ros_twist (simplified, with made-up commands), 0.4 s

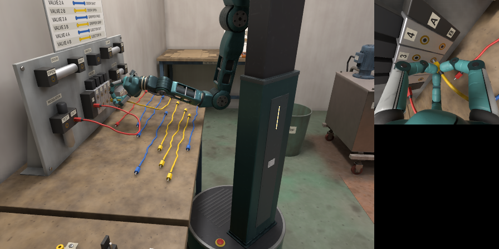R 377 443 919, 59 60 -54, -38 -39 -84, 10, tips 0 -7 136, 14 8 135, -14 8 136. Base. Camera -690 864 1290, 71 -56 -42, -62 -78 -2

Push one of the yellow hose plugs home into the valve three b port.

twist: {linear: {x: 0.001, y: 0.009, z: -0.010}, angular: {x: 0.00, y: 0.00, z: 0.00}}
gripper: {position: 0.000}
thumb: {thumb_x: 0.000, thumb_y: 0.000, thumb_z: 0.000}
index: {index_x: 0.000, index_y: 0.000, index_z: 0.000}
middle: {middle_x: 0.000, middle_y: 0.000, middle_z: 0.000}
cmd_vel: {linear: {x: 0.000, y: 0.000}, angular: {z: 0.000}}
